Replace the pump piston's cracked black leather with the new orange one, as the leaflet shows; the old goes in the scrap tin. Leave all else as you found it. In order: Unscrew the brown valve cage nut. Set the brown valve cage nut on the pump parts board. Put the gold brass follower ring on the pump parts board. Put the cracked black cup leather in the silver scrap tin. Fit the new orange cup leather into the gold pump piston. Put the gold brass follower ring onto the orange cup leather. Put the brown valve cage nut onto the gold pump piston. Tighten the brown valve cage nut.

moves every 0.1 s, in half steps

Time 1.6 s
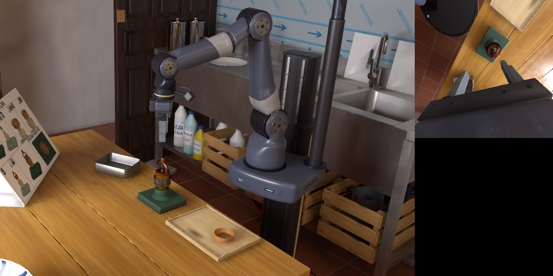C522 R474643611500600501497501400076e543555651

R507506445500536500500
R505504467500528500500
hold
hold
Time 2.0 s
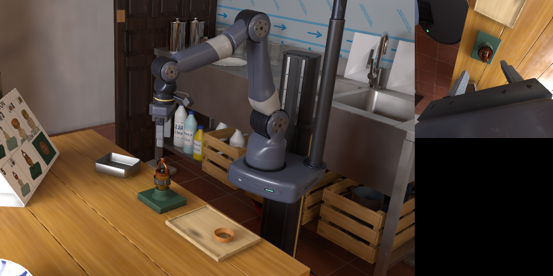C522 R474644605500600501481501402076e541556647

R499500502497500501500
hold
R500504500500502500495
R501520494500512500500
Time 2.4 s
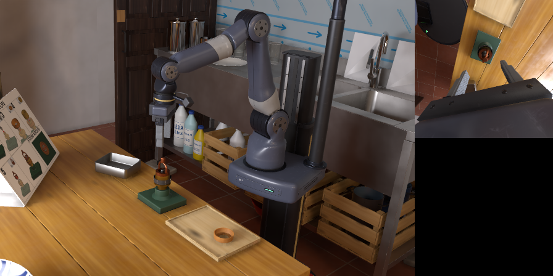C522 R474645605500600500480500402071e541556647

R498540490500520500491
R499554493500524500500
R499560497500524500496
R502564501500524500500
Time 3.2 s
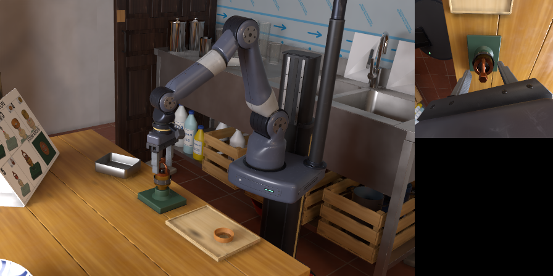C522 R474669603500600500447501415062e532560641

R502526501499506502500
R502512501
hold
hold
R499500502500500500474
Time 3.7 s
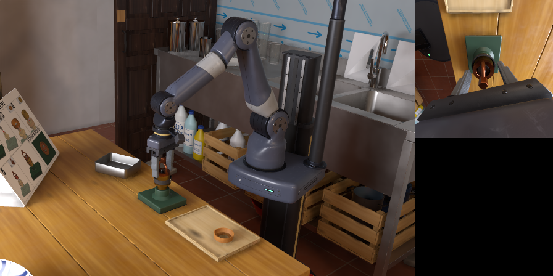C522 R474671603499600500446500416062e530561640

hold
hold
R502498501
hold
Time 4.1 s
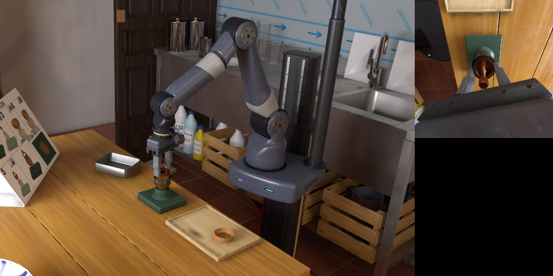C522 R474671604500600500446500416046e530561640

hold
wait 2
R501498498498472499500
R501498498498444499500
R501498498498420499500
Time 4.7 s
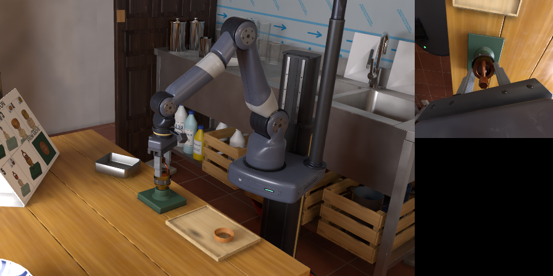C522 R474671604500600500464500407045e530561640

R500498500498406499500
R500498500498398499500
R500498500498398499500
R500498500498398499500
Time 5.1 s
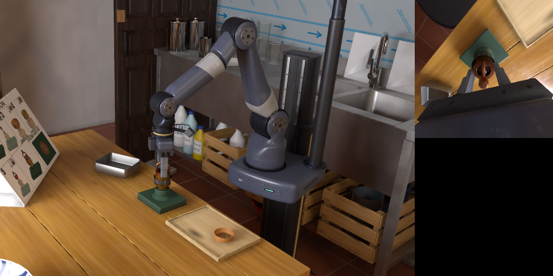C522 R474671603500600500535500406045e530561640

R500498500498398499500
R500498500498398499500
R500498500498398499500
R499498502498398499500
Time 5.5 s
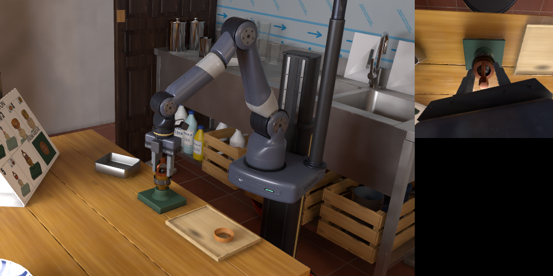C522 R474671603500600500590500457045e530561640

R499498502498398499500
R499498502500398500500
R499498502500396500500
R499498502500396500500
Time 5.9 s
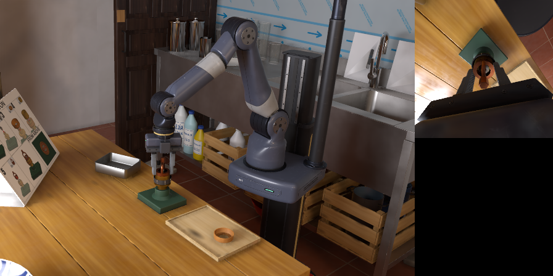C522 R474671603500600500595500532045e530561640

R499498502500398500500
R497498501500398500500
R497498501500398500500
R497498501500398500500
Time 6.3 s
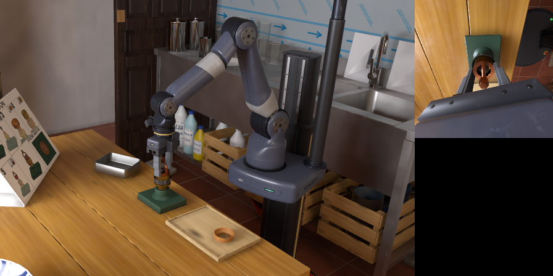C522 R475671603500600500547500588045e530561640

R497498501500398500500
R496498500499398502500
R496498500499406502500
R496498500499440502500
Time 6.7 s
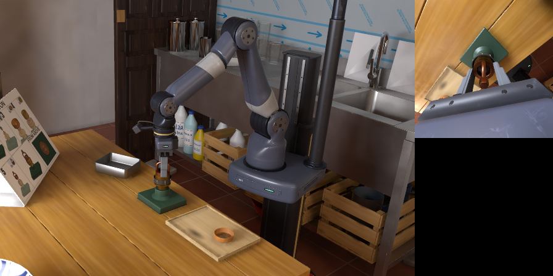C522 R475671603500600501475499597045e530561640

hold
R496498500499496502500
hold
hold
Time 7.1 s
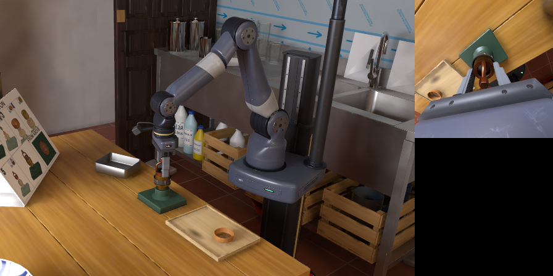C522 R475671604500600501465499594045e530561640

R500500500500500500500
hold
hold
hold
R500500500500500500500
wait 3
R500500500500500500515
R500500500500500500511
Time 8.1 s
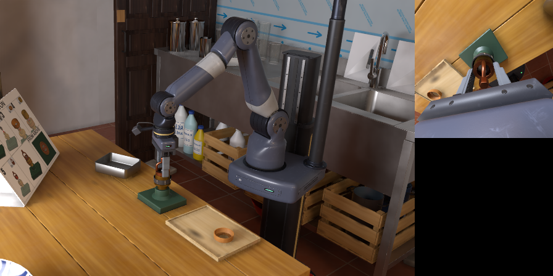C522 R474671603500600501464499593050e530561640

R497498501499502502500
R497498501
hold
R500500500500530500500
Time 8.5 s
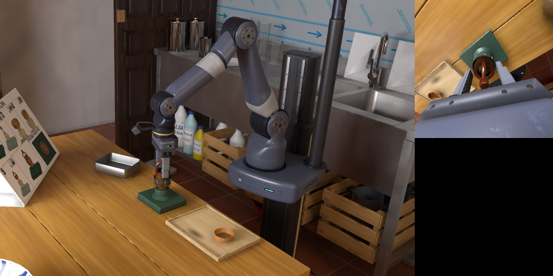C522 R474671603500600500465499594056e530561640

R502498501500574500500
R502498501500600500500
R502498501500608500500
R500500500500610500500
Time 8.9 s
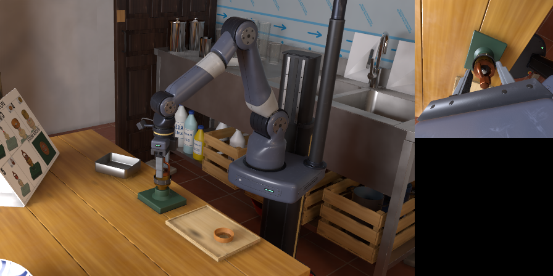C522 R474671603500600501519500598056e530561640

R499500502500612500500
R501500503500610500500
R502498501500610500500
R502498501500610500500
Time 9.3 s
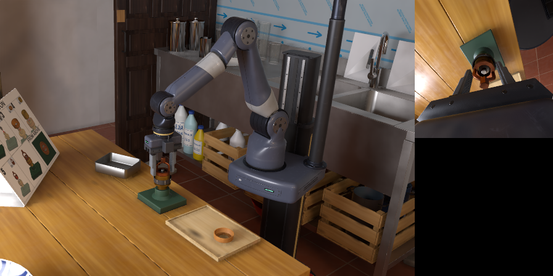C522 R474671603500600500590500543056e530561640

R500500500500610500500
R500500500500610500500
R500498500500610500500
R502498501500610500500
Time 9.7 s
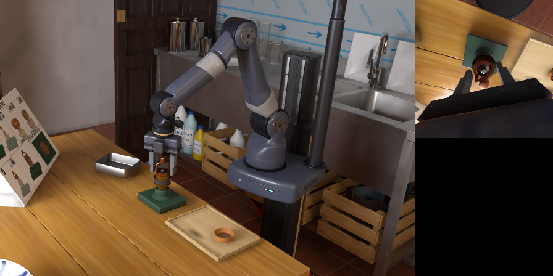C522 R474671603500600500593500463056e530561640

R501500503500610500500
R501500503500610500500
R502498501500612500500
R500498500500610500500
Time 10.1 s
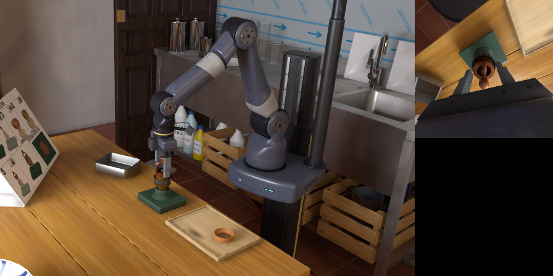C522 R474671603500600500536500407056e530561640

R500500500500608500500
R501500503500610500500
R502498501500610500500
R500498500500610500500
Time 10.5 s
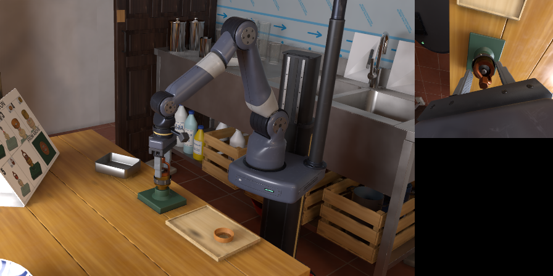C522 R474671603500600500456500410056e530561640

R500500500500608500500
R501500503500610500500
R501500503500610500500
R502498501500610500500
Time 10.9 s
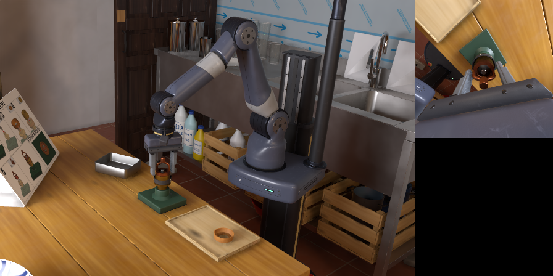C522 R474671603500600500404500471056e530561640

R502498501500610500500
R500498500500610500500
R500500500500610500500
R502500501502582501500
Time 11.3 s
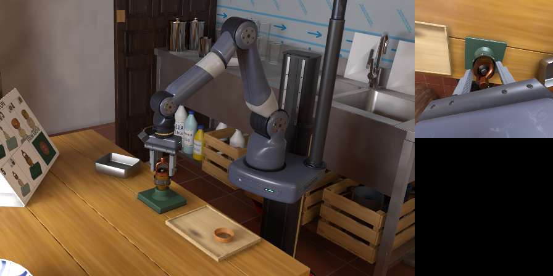C522 R474671603500600500413500550056e530561640

R501500503502538501500
R499498502500508500500
R499498502500500500480
hold
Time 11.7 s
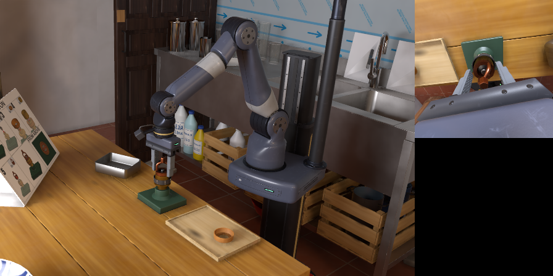C522 R474671603500600500423500564054e530561640

hold
hold
hold
R502500501500472500500
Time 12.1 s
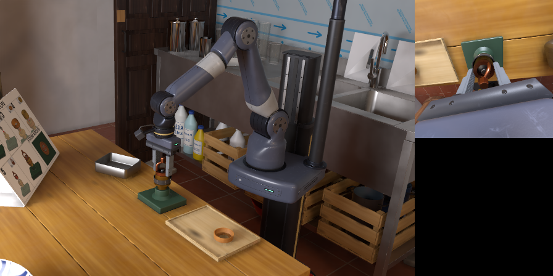C522 R474671603500600501423500564045e530561640

R502500501498426499500
R502500501498398499500
R502500501498390499500
R502500501498392499500
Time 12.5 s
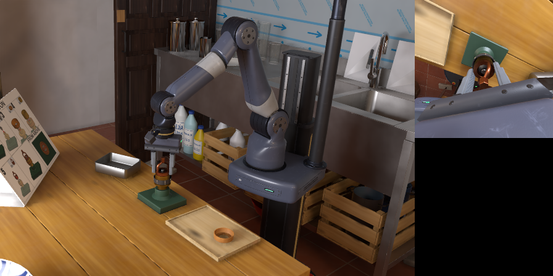C522 R474671603500600500400500504045e531561640

R500500500498390499500
R500500500498390499500
R500500500498388499500
R500500500500390500500
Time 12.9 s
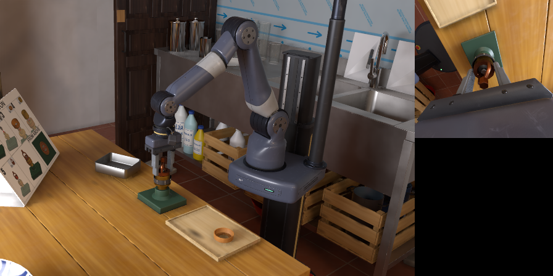C522 R474671603500600500430500429045e531561640

R500500500500392500500
R500500500500390500500
R500500500500388500500
R500500500500390500500
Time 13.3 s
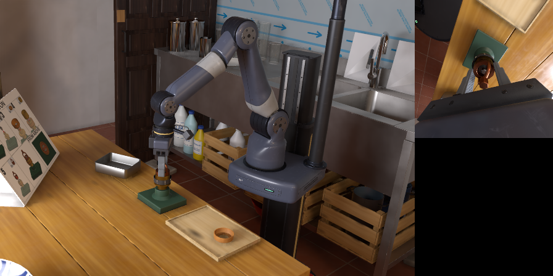C522 R474671603500600500494500400045e531561640

R500500500500390500500
R500500500500390500500
R500500500500390500500
R500500500500390500500
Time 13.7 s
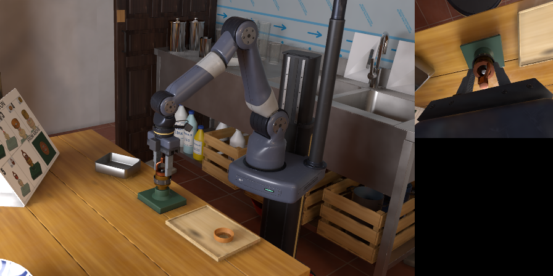C522 R474671603500600500576500435045e531561640

R500500500500388500500
R500500500500390500500
R500500500500390500500
R500500500500390500500
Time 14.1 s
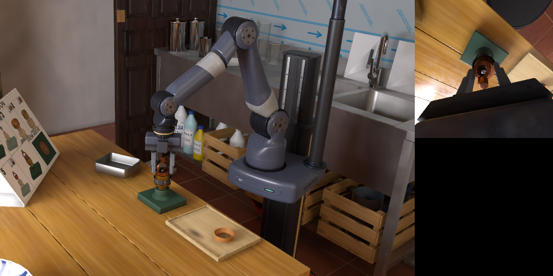C522 R474671603500600500599500512045e531561640

R500500500500390500500
R500500500500390500500
R502500501500392500500
R502500501500390500500
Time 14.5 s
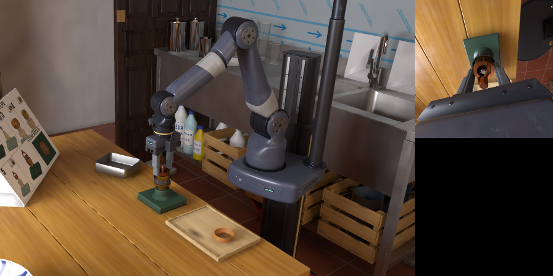C522 R474671603500600500560500580045e531561640

R502500501500388500500
R502500501500390500500
R502500501500392500500
R502500501500418500500
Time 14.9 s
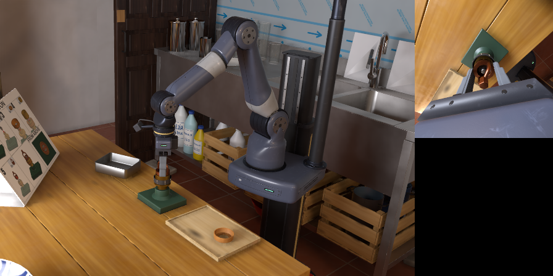C522 R474671603500600500481500598045e531561640

R502500501500464500500
hold
hold
R502500501500500500514
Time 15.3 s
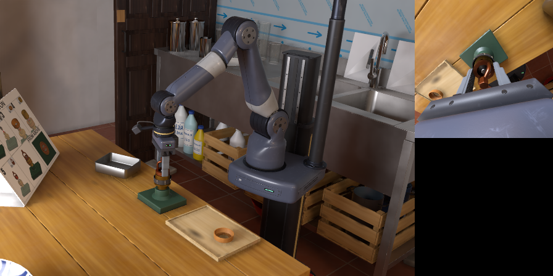C522 R474671603500600500466500594045e531561640

R502500501500500500511
hold
hold
R500498500500510500500
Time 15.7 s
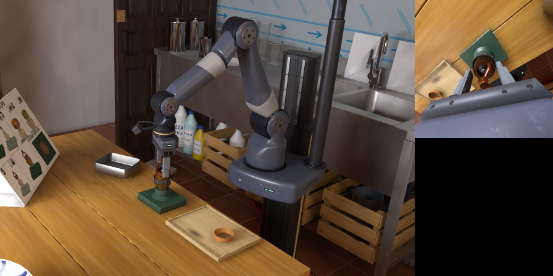C522 R474671603500600500465500594056e531561640

R500498500500550500500
R500498500500590500500
R499500502500606500500
R499500502500608500500
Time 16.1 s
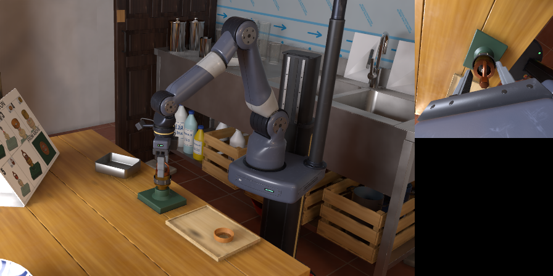C522 R474671603500600500520500598056e531561640

R500500500500610500500
R502498501500610500500
R502498501500610500500
R501498503500610500500
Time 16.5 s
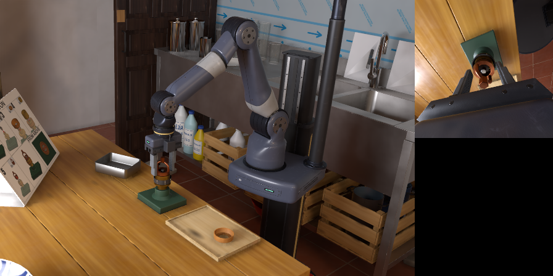C522 R474671603500600500585500552056e531561640

R499500502500610500500
R500500500500610500500
R500500500500610500500
R502498501500610500500
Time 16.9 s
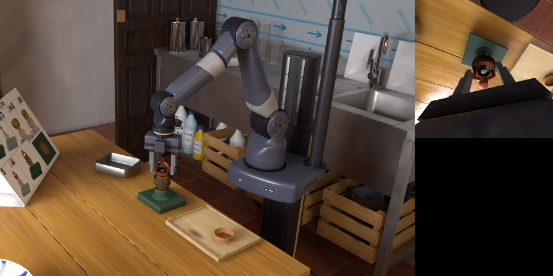C522 R474671603500600500596500473056e531561640

R502498501500610500500
R502500501500610500500
R499500502500608500500
R499500502500608500500
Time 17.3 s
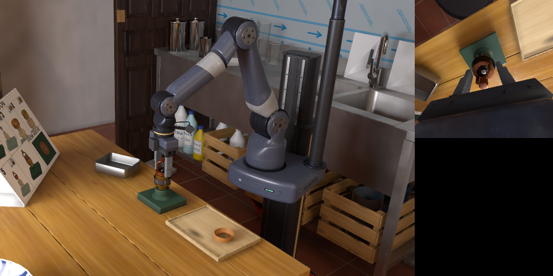C522 R474671603500600500545500411056e531561640

R500498500500610500500
R502498501500610500500
R502498501500610500500
R500500500500610500500
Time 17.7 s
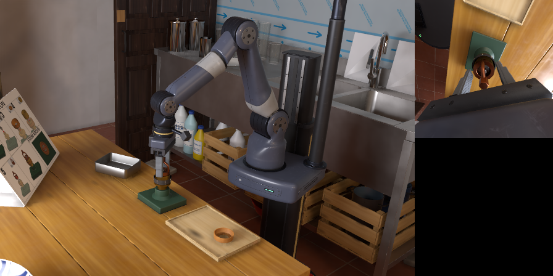C522 R474671603500600500466500406056e531561640

R500500500500610500500
R501500503500610500500
R501498503499610502500
R500498500499612502500
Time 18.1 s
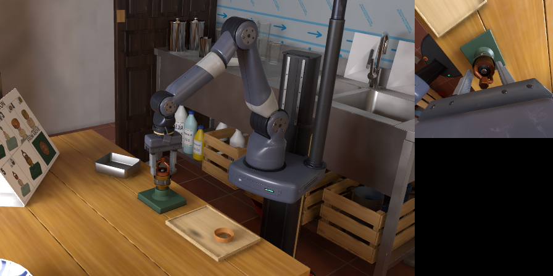C522 R474671603500600500408500461056e531561640

R500498500500612500500
R502500501501608498500
R501500503500610500500
R499500502500600500500
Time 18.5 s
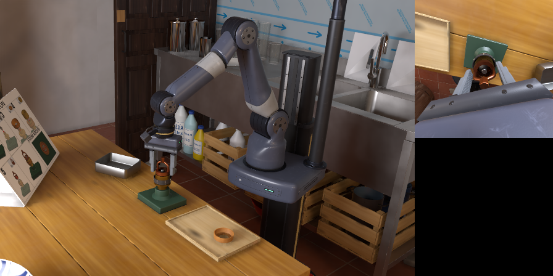C522 R474671603500600500409500541056e531561640

R500498500500560500500
hold
hold
R501500503500500500480
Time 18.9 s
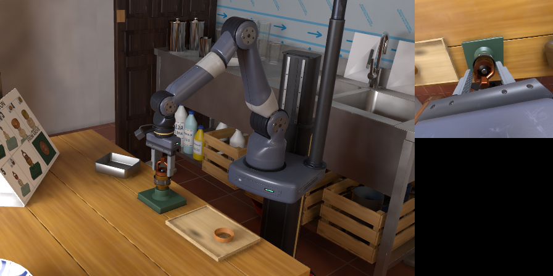C522 R474671603500600500423500564056e531561640

hold
hold
hold
R500498500500490500500
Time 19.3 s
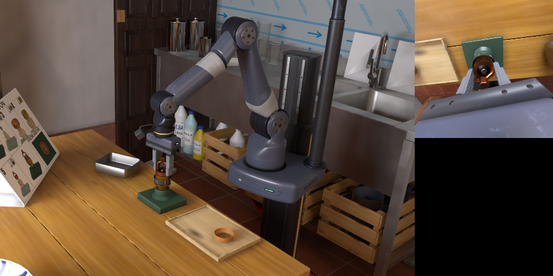C522 R474671603500600500423500564045e531561640

R500498500500450500500
R500498500500410500500
R500498500500392500500
R500498500500390500500
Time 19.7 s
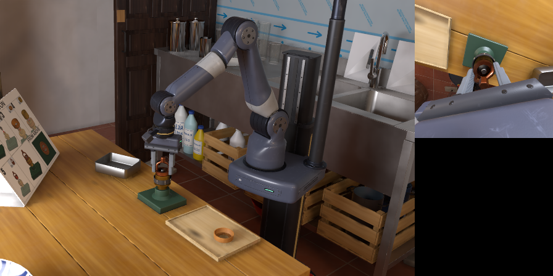C522 R474671603500600500401500514045e531561640

R500498500500390500500
R500498500500390500500
R500498500498390499500
R500498500498390499500
